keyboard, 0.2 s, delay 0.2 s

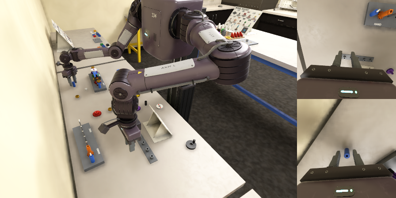R -570 666 1087, 0 100 0, 26 0 97, 40. L -71 538 415, 0 100 0, -49 0 87, 28. Base. Camera 699, 0 60 80, 100 0 0

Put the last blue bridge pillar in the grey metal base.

R> x40
